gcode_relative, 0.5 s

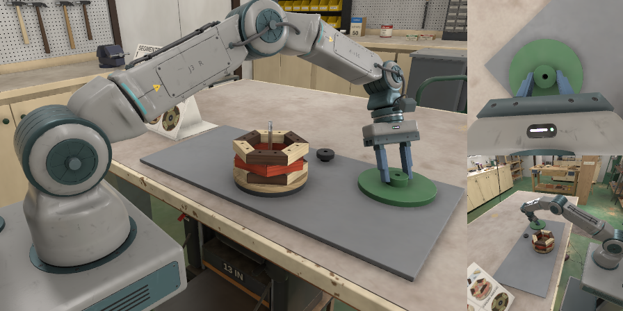R 678 -217 43, -24 -41 -88, -87 49 0, 45. Base. Camera -54 -531 426, 58 70 -41, 76 -65 -4

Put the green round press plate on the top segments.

G91 G1 X-3.0 Y4.2 Z55.0 A0.4 B-0.3 C1.0 S33.9
